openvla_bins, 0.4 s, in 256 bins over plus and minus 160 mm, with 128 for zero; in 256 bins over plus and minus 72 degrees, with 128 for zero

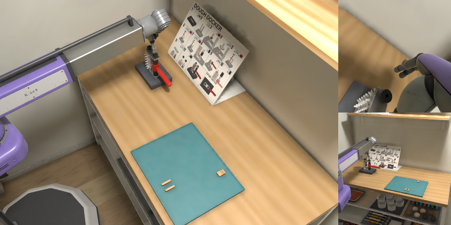R -90 -316 1528, 0 62 78, -40 -72 57, 93, tips 15 -8 122, 24 102 119, 6 102 123, -9 31 78, -18 32 70. Base. Camera 1172, 0 -63 -78

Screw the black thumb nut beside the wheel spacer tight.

127 136 136 128 128 128 183 128 139 128 128 119 130 128 117 128 128 128 128 128 128 128 128 128 128
